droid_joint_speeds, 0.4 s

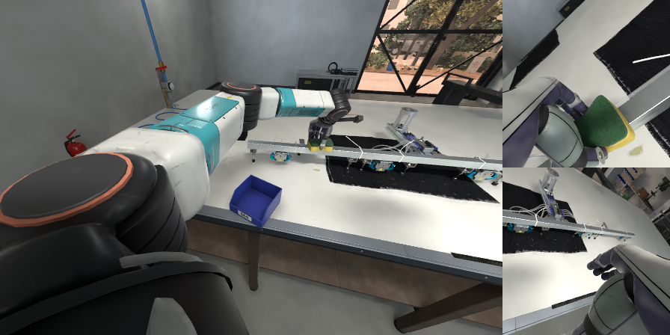R joints 114 19 -91 82 -105 81 -115, 623 9 347, 0 0 -100, 100 0 0, 93, tips 15 -10 122, 21 103 119, 4 105 123, -13 105 119, -28 101 98. L joints 92 49 -95 64 57 -68 72, 682 457 136, 0 0 -100, -66 -75 0, 44, tips 16 -14 123, 21 -73 124, 4 -72 123, -13 -68 120, -28 -68 107. Torso joints 380. Camera 97 73 500, 41 67 -62, 85 -53 0

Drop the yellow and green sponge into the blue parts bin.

[0.00, 0.00, 0.00, 0.00, 0.00, 0.00, 0.00, 0.00, 0.000, 0.000, 0.000, 0.000, 0.000, 0.000, 0.000, 0.000, 0.000, 0.000, 0.000, 0.000, 0.000, 0.000, 0.000, -0.01, 0.21, 0.01, 0.21, -0.03, 0.00, 0.01, 0.69, 0.000, 0.000, 0.000, 0.000, 0.000, 0.000, 0.000, 0.000, 0.000, 0.000, 0.000, 0.000, 0.000, 0.000, 0.000, 0.000]
